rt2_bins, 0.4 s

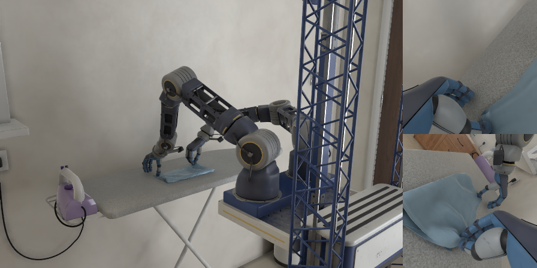R 776 -38 906, 6 5 -100, 9 99 6, 0, tips 13 37 103, 18 47 105, 4 45 104, -11 42 103. L 804 167 896, 10 1 -99, -99 -8 -10, 46, tips 13 -10 105, 17 -69 106, 3 -69 105, -10 -69 102. Camera -619 1012 1498, 76 -60 -25, -62 -79 0

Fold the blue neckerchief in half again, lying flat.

0 128 127 122 128 128 128 255 128 128 128 128 128 128 128 128 128 128 128 128 128 128 128 128 128 128 100 128 128 128 128 128 128 128 128 128 128 128 128
